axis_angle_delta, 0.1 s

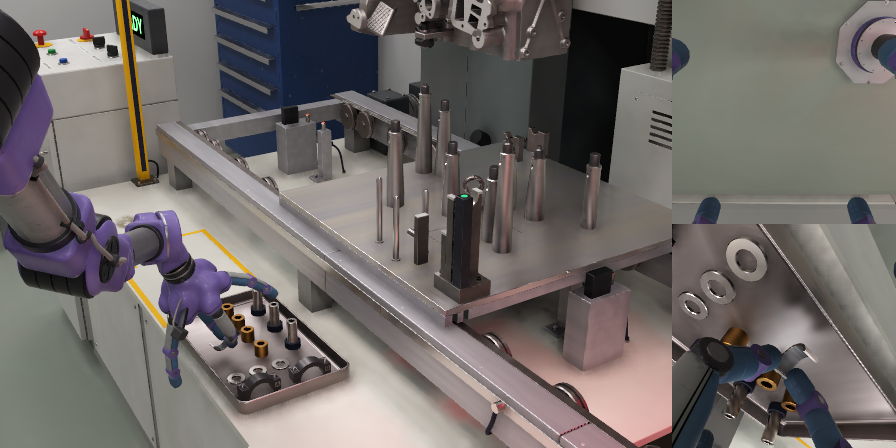R 736 -159 46, 37 -23 -90, 58 81 3, 12, tips 0 -17 178, 120 0 174, 0 14 179, -120 0 174. L 444 406 599, 0 0 -100, 0 -100 0, 195, tips 0 110 179, 110 0 179, 0 -110 179, -110 0 179. Camera -547 -744 888, 88 25 -41, 26 -96 -2

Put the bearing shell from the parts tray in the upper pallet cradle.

right position: 0.1 -0.1 0.1; rotation: -0.48 -0.88 -0.02 0.5; gripper: 0.0; thumb: 0.0 0.6 -0.3; index: -0.3 0.0 0.2; middle: 0.0 -0.9 -0.5; ring: 0.3 0.0 0.2
left position: 0.0 0.0 0.0
